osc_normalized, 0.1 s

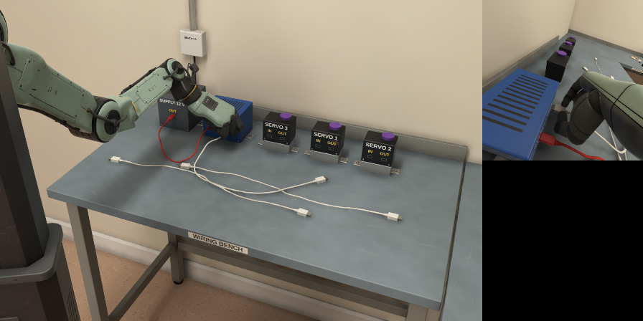R 623 -477 44, 27 -21 -94, -57 -82 2, 4, tips 21 40 129, 24 70 131, 8 54 76, -14 51 67. Base. Camera -804 -337 861, 84 -11 -54, -13 -99 0

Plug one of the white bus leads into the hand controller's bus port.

[0.023, -0.006, 0.001, 0.002, 0.001, -0.039, 1.00, 0.000, 0.000, 0.000, 0.000, 0.000, 0.000, 0.000, 0.000, 0.000, 0.000, 0.000, 0.000, 0.000, 0.000, 0.000]
